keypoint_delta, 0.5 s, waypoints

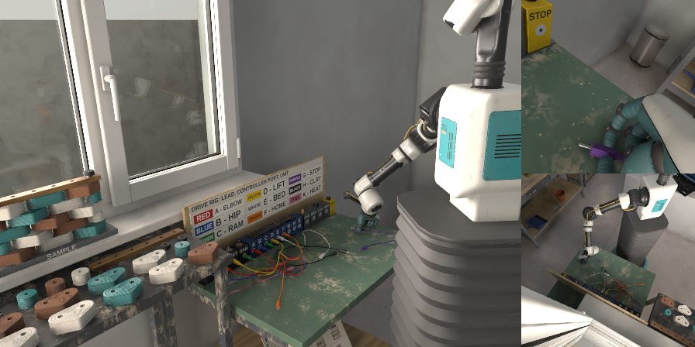R 380 783 1613, -25 96 13, 47 0 88, 1, tips 18 34 106, 22 56 108, 6 44 63, -10 42 56, -22 41 51. Base. Camera 783, -1 30 95, 100 4 0

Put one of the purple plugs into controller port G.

R478472489501500501497500493t501507495i499491494m500500500r500502499l500500500 B500500500
